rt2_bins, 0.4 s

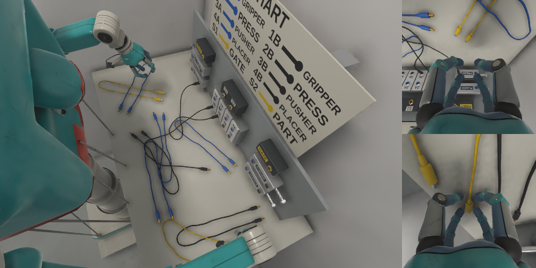R 435 -424 17, 17 -7 -98, 91 40 12, 31, tips 0 -23 124, 22 0 123, 0 22 123, -22 0 123. L 332 280 162, 43 -1 -90, -64 70 -31, 31, tips 0 22 123, 22 0 123, 0 -22 123, -22 0 123. Base. Camera 237 -331 764, 26 40 -88, 91 -40 9

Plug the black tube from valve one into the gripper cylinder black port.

0 128 129 134 128 128 126 194 128 129 128 128 128 128 128 128 128 130 128 128 128 128 128 128 128 128 192 128 128 128 128 128 128 128 128 128 128 128 128 128 128 128
